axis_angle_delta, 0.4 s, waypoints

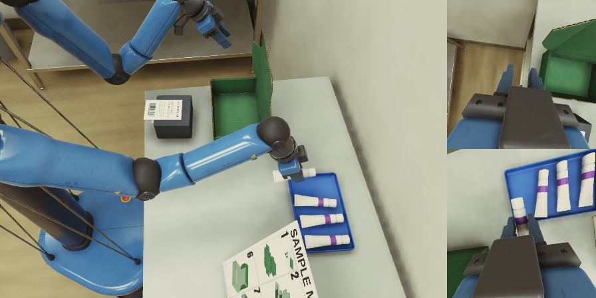R 728 -135 963, 41 -2 -91, -4 -100 0, 28. L 572 321 1044, 58 1 -82, -2 -100 -4, 34. Base. Camera 482 -560 1827, 5 51 -86, 100 -9 0

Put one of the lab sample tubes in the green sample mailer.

right position: -11.7 3.1 2.9; rotation: 0.02 0.23 0.97 1.1; gripper: 2.5
base: 0.0 0.0 0.0
